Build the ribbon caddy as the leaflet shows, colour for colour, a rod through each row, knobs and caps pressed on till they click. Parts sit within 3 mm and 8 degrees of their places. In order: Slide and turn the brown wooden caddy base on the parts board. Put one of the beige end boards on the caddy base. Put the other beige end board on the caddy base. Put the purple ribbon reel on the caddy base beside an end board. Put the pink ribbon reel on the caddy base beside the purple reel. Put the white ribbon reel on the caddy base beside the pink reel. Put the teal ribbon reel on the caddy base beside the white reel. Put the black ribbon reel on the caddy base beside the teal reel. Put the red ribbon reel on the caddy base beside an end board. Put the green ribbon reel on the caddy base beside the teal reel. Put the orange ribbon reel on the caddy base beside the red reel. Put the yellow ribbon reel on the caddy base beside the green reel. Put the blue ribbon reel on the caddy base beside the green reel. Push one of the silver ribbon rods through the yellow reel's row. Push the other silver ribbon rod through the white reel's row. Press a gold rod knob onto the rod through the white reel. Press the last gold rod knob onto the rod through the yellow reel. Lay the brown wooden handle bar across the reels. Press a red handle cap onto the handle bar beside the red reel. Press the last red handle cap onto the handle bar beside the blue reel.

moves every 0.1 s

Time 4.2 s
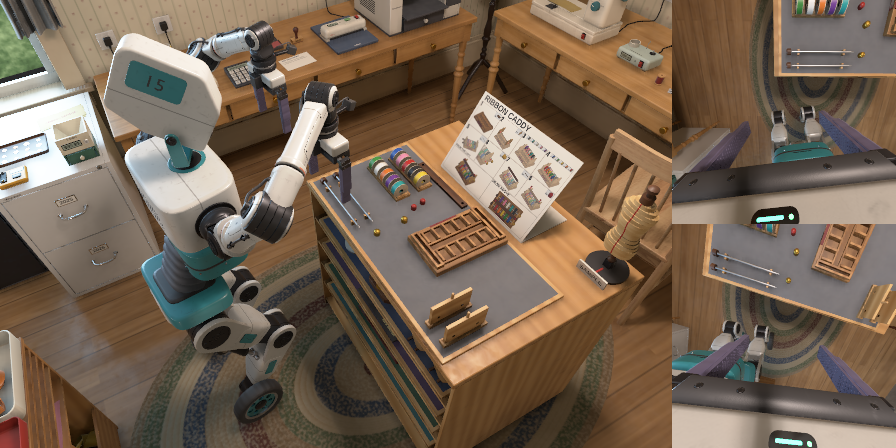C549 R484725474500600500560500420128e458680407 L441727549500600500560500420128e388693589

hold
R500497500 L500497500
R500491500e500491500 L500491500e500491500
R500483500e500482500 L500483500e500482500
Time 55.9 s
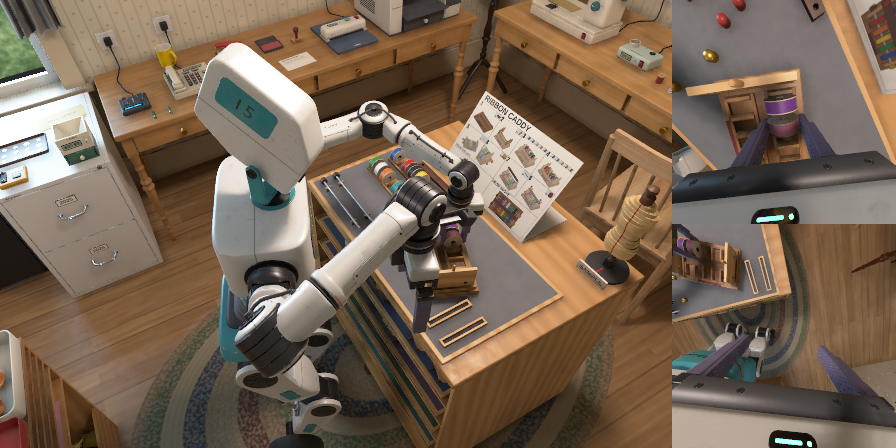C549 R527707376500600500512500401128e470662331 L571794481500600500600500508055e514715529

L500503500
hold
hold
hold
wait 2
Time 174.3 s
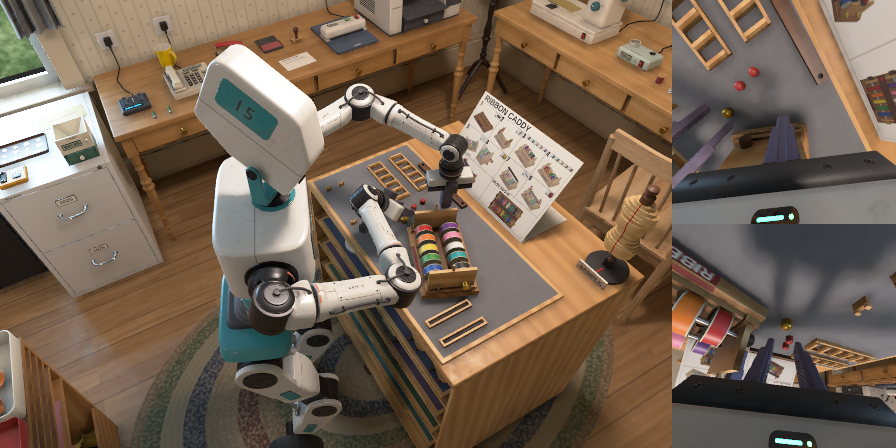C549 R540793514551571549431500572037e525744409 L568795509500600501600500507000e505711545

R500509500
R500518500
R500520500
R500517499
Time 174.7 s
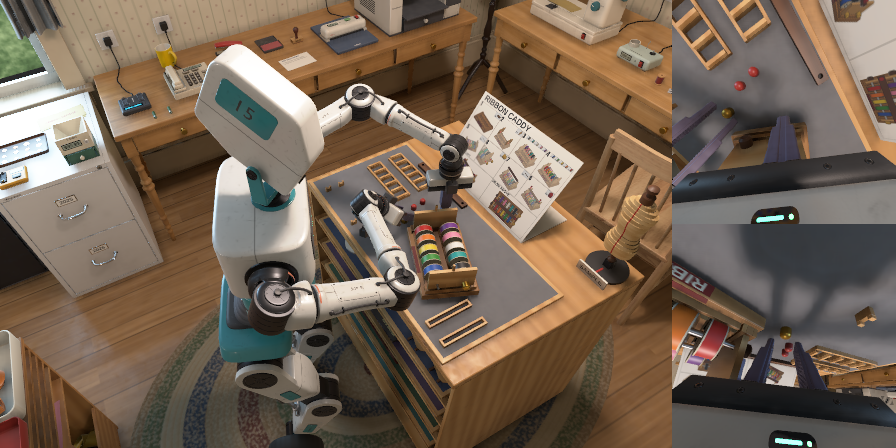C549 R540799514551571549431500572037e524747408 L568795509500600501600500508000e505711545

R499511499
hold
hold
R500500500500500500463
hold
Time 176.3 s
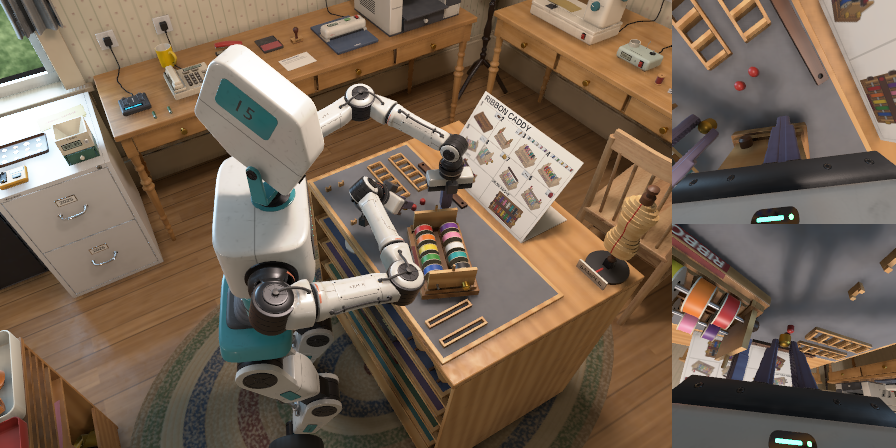C549 R540782513551571549432499573021e526739408 L568795509500600501600500507000e505711545

R503450480504509510500
R508469463507517517500
R512489449510524523500
R513501443511526527500
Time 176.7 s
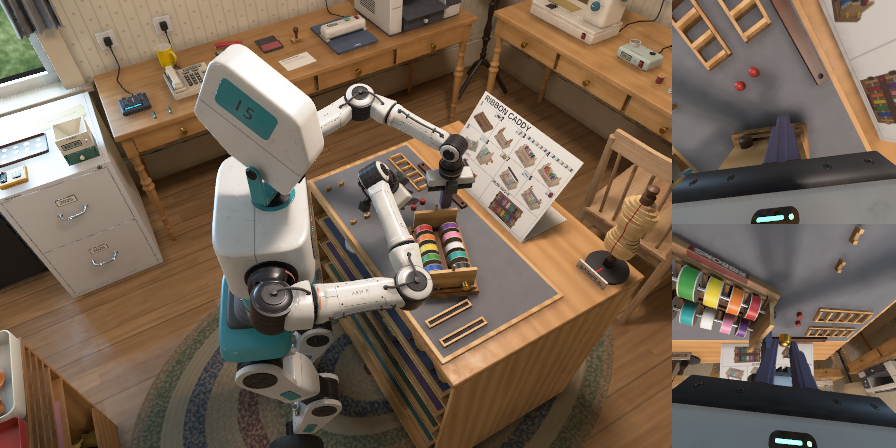C549 R542767501545577546448481583021e530736398 L568795509500600501600500508000e505711545

R512506442511527528500
R511507442511527528500
R510506441511527528500
R510506440510527528500
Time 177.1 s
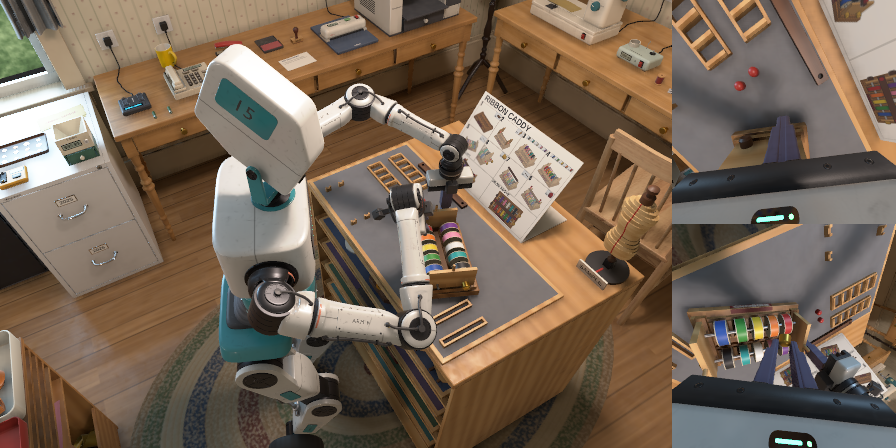C549 R548769473526586545505453588021e529746378 L568795509500600501600500507000e505711545

R509506440510527527500
R508507441511527527500
R507508442511527528500
R505507442511527528500
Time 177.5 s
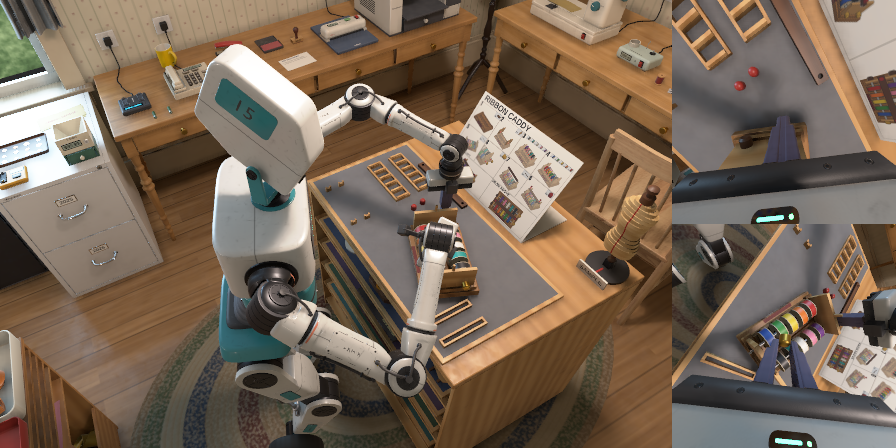C549 R553770448509585551557453568021e521754357 L568795509500600501600500507000e505711545

R504506443511527528500
R503506444511526528500
R503507447511526528500
R503515459510525526500
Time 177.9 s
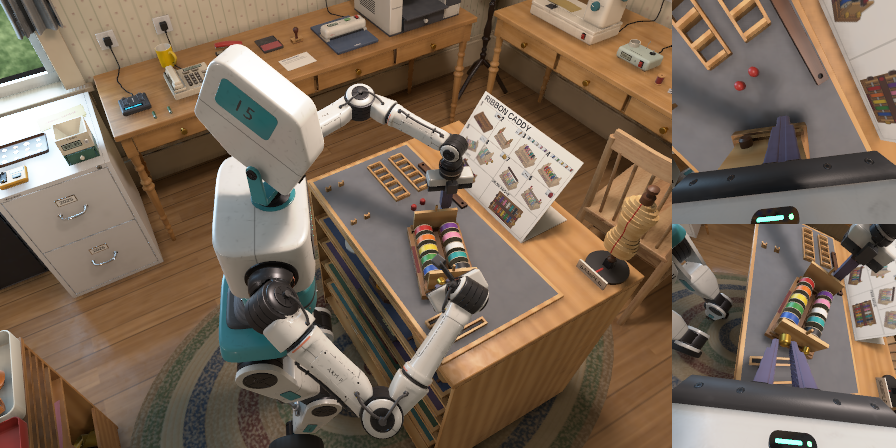C549 R555772424497577564593478531021e509758339 L568795509500600501600500507000e505711545

R502524476509522523500 L499500501
R501534504506514515500 L494497507
R499539527502506506500 L486494512e488492515
R498535533500502501500 L472497506e483490520
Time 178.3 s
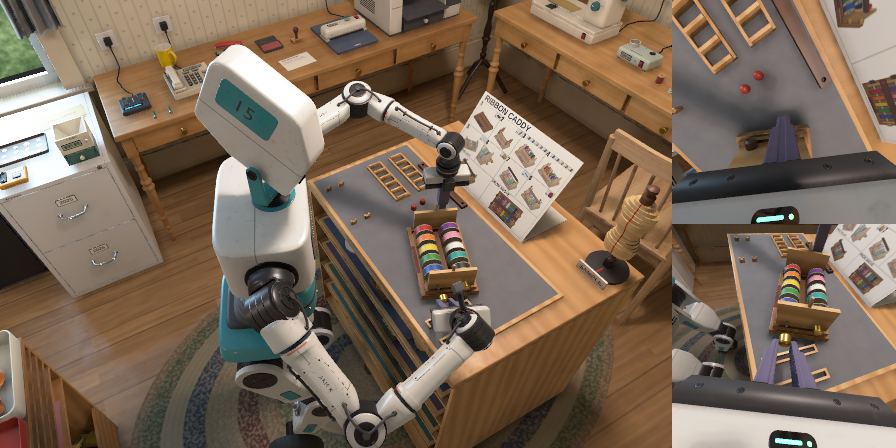C549 R556786424494570571600501508021e501765337 L565793511500600501600500507000e502710549

R499525526 L462502496499500499500
R499515516 L463504492
R500507508 L472503493
R500503503 L485502496500499501500
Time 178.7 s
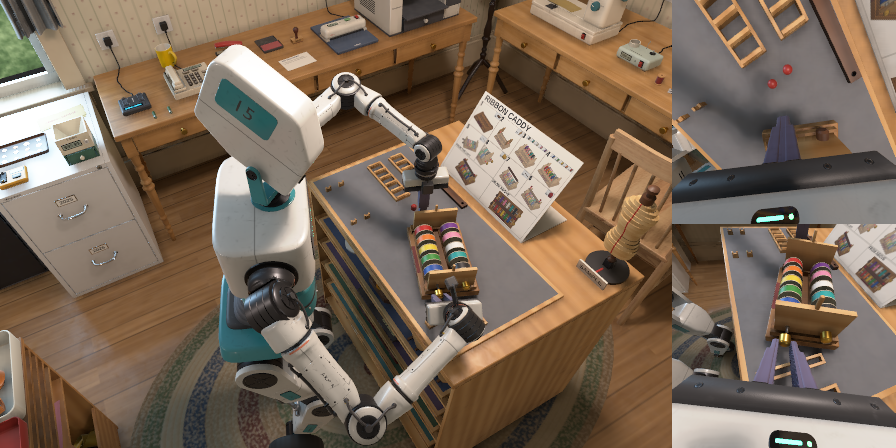C549 R555793432495570571600500507021e501769341 L550795509502600500600498507000e495708556

R500501500 L495501498
hold
hold
hold
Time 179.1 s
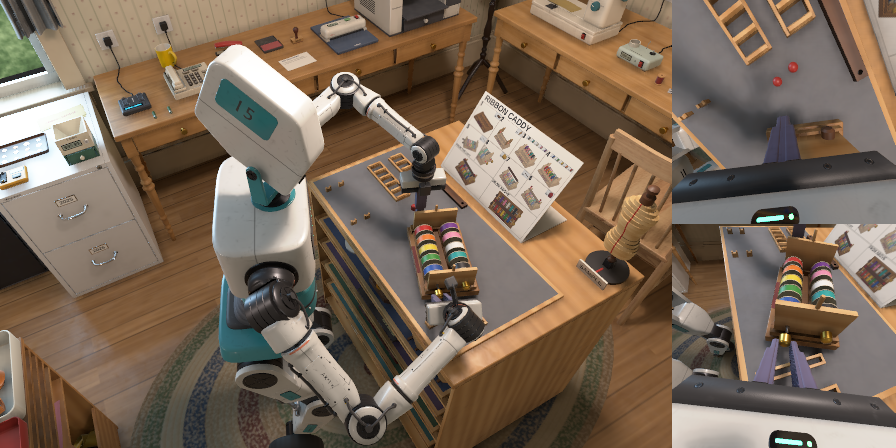C549 R555794432495570571600500507021e501769341 L549795508501600500600499508000e495708557

R501500502499500500500 L500500498
R502500504 L500500496500501501500
R502500505 L501499496
R501500506 L501499496
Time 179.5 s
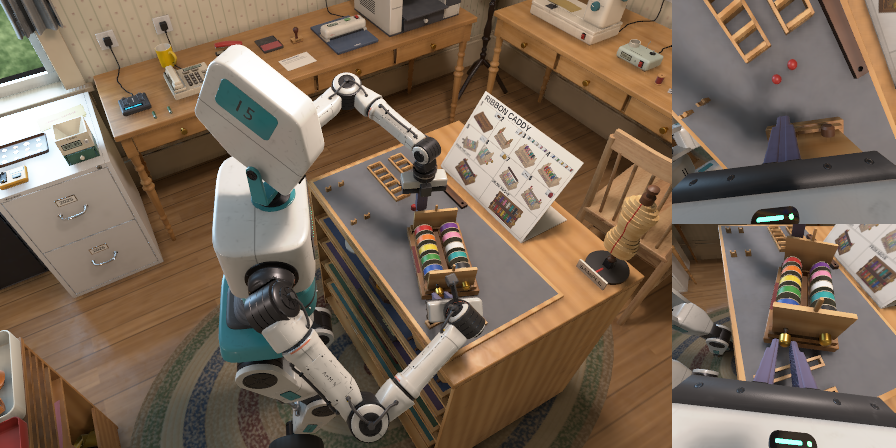C549 R555794433495571570600500508021e503769342 L549795507500600500600500507000e496708556

R500500506
R500500505
R500500505
R500500506 L500500499
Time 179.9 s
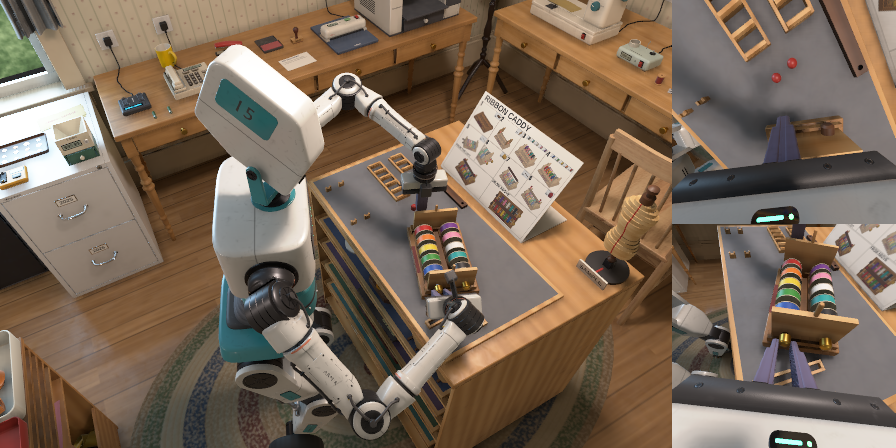C549 R555794436495571570600500508021e503770344 L549795506500600500600500507000e496708555

R500500506 L501501498
R500500505 L501501497
R500500504500501500500
L500500496
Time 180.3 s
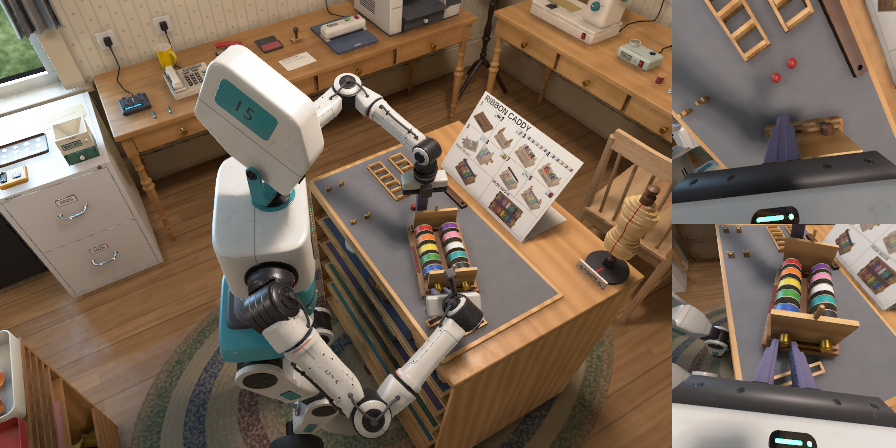C549 R555794437495572570600500507021e504770344 L550795506500600501600500508000e496708555

hold
hold
R500500502 L500500501
R499500501501500500515 L500500504
R499500500501500500511 L500500505499500500500
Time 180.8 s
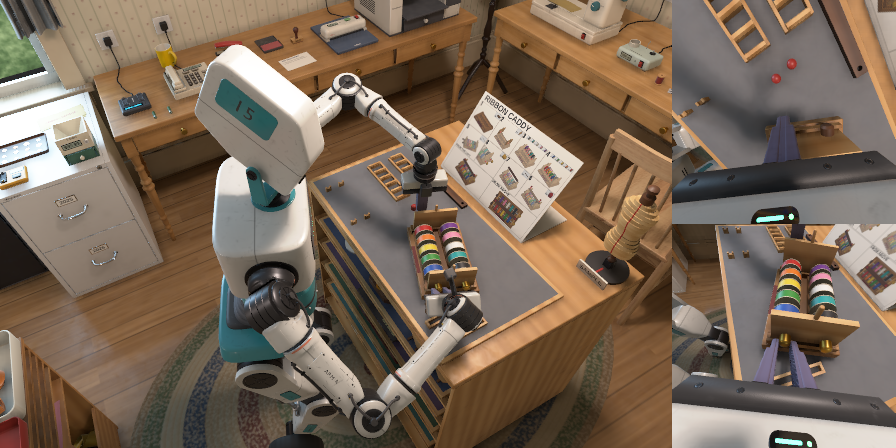C549 R555794437495571570600500507021e504770344 L550795507500600500600500507000e496708556

hold
R500500499500500500500
hold
hold
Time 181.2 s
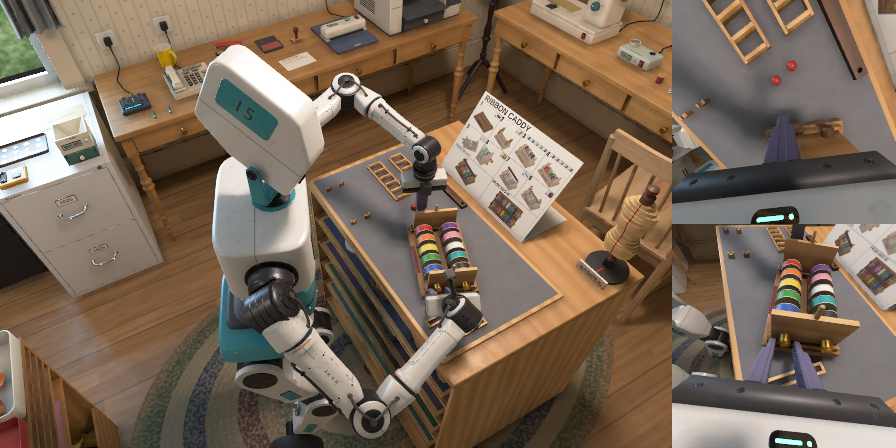C549 R555794437495571570600500507032e504770344 L550795508500600500600500507000e495709556

hold
hold
R496491488498498499500e500497496 L509501512500496500540
R491482475495495498500 L518502525500492500540
R483478465489490495500 L524503536500490500540e499503502
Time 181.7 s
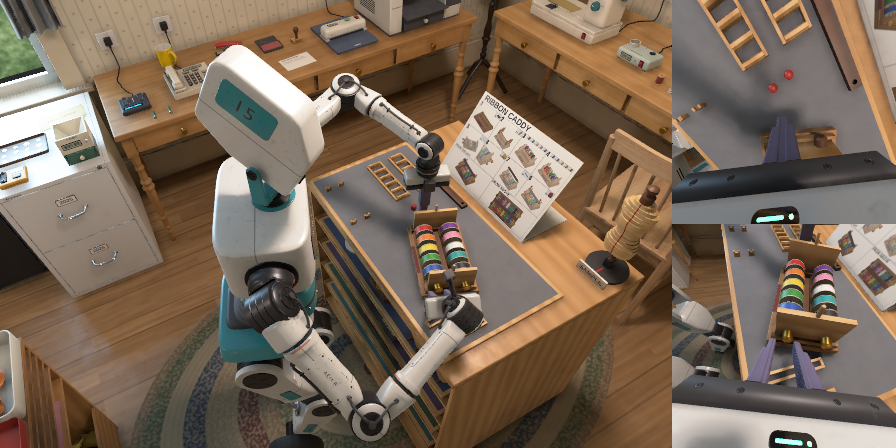C549 R553790431494574567599499510032e503768342 L553795513500600500599500513000e495710557

R475476458483485493500 L527503542500488500540e500504501
R472475454480482493500 L529502545500487500525e503505498
R473475453479481493500e507460477 L530502545500487500500e506506495
R473474453480481493500e503450473 L530502544501487499500
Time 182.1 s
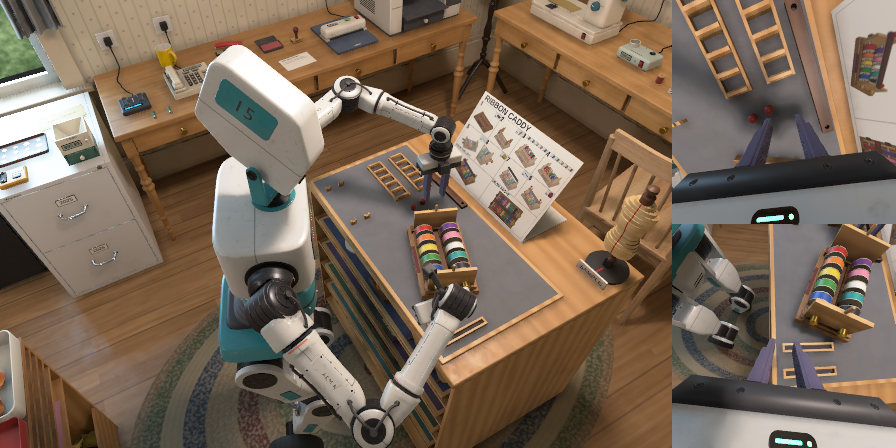C549 R543780412491590543593492535032e506754332 L565796533499600499595501532044e496712556

R473473453480481493500e499448474 L528502541501487499500
R473473453480482493500e495450477 L524501536501489499500
R475473455480482493500e493454482 L518501529501492500500
R479477461483485494500e491462487 L510501516501496499500
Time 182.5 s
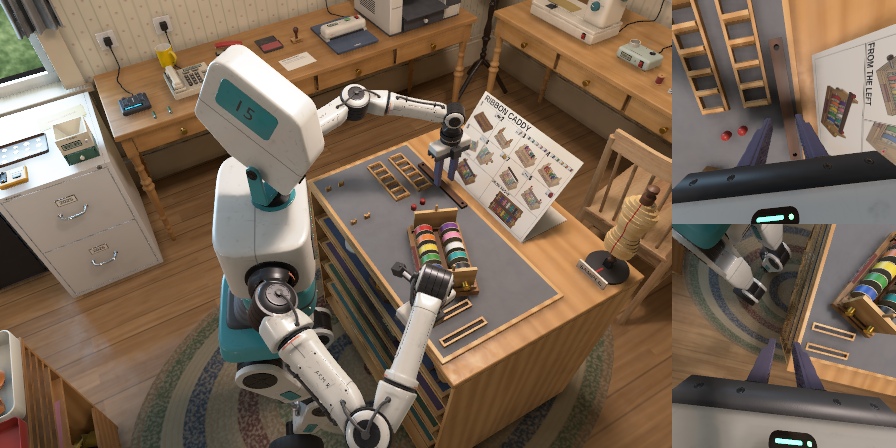C549 R532768391496599513579495561032e504732322 L575797549499600499588501547044e502716550

R484482470487488496500e491472490
R490490483493493498500e495484496
L501500500
hold
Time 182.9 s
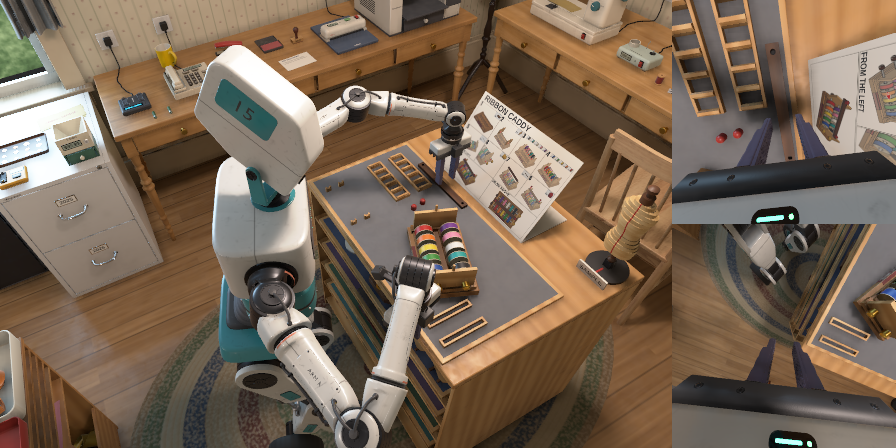C549 R528763383500600501572499570032e501725318 L576797550500600500588500548044e502716550

L501500500500500500500
hold
R500500500
L500501499
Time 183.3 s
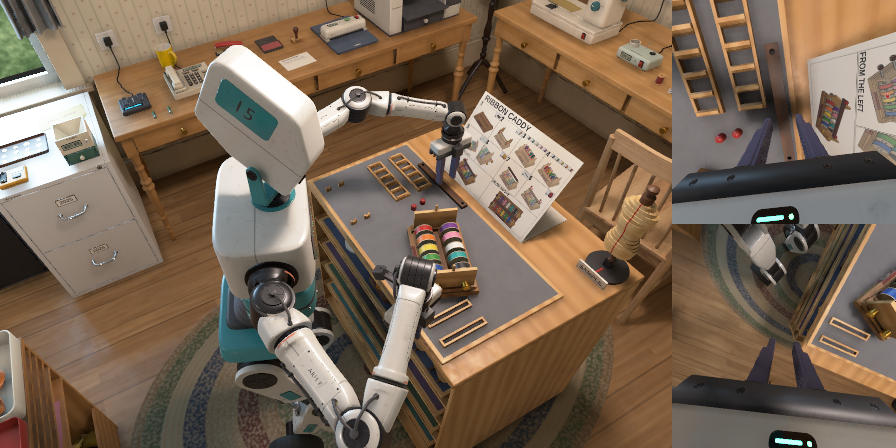C549 R528763383500600501572499570032e501725319 L576797550500600500588500548044e502716550

L499508499
L499515499
L499519500
L500517500500499500500
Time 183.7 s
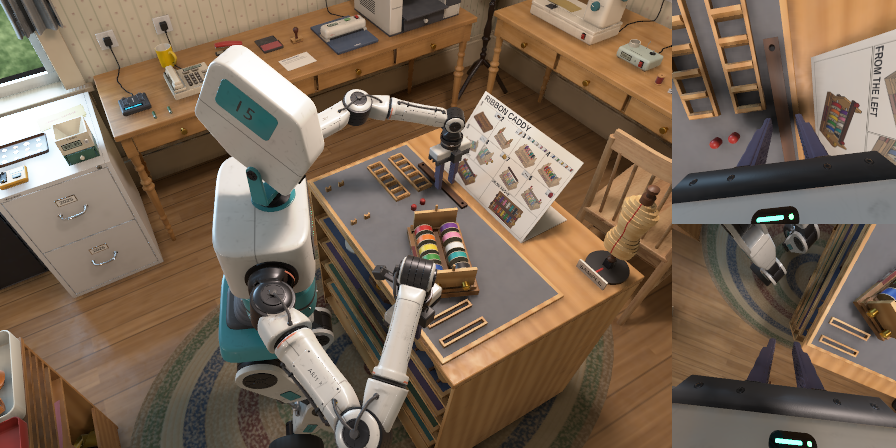C549 R528763383500600501572499570032e501725319 L575803550500600500588500548044e502719550

L500510500
L500503500
hold
L499500501500500500460
L500500501500500500460
